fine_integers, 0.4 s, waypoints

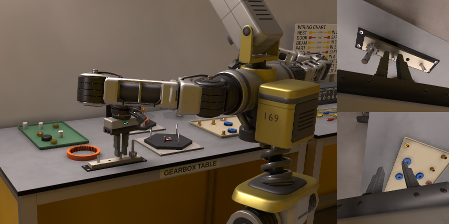R 318 -351 1022, 0 0 -100, 97 26 0, 40. L 423 190 890, 0 0 -100, 9 100 0, 18. Base. Camera -666 1165 1409, 65 -72 -25, -73 -68 4
31774,-35091,102197,-19093,-24948,36,3986,42341,19016,89017,1479,31355,50,1775,0,0,0

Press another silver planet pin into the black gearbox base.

31758,-35097,102149,-19180,-24973,94,3986,42340,19015,89019,1471,31417,-2,0,-20,0,-1
